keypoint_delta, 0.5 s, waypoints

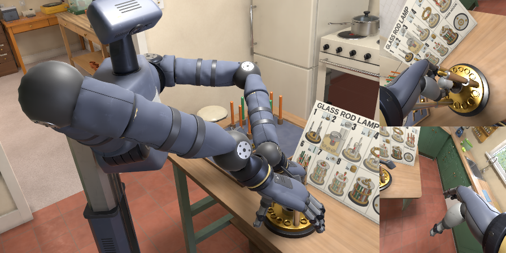R 142 552 541, 0 100 0, 100 0 -3, 96, tips 15 -12 123, 21 106 124, 4 106 125, -13 107 122, -28 104 102. L 246 779 889, -7 99 12, -88 0 -47, 15, tips 14 -25 124, 15 -66 125, 6 -45 63, -10 -43 56, -22 -42 51. Base. Camera 892, -5 49 87, 99 11 0

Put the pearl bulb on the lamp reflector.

L496504500516500507490500493t501489497i501510497m500501501r500500500l500500500 B500500499
